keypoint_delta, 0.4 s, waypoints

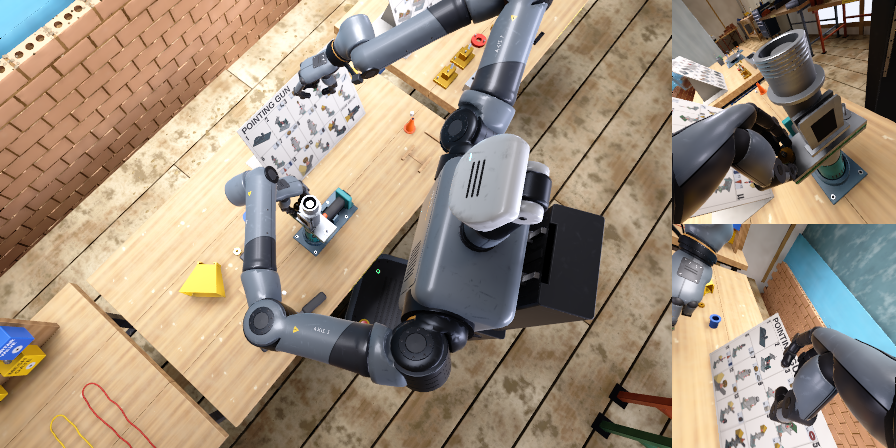R -54 969 665, -1 100 0, -100 -1 -6, 16, tips 17 24 108, 26 68 109, 6 44 75, -13 40 66. L -112 1120 397, 10 98 -15, -78 -1 -63, 22, tips 16 -27 123, 25 -67 124, 6 -65 125, -14 -43 56. Base. Camera 1302, 0 96 29, 100 0 0

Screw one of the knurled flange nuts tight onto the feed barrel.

R500499499496501501505501501t500500500i500500500m500500500r500500500 L493500488543500529488499518t502487497i500506499m500506498r500503506 B500500500
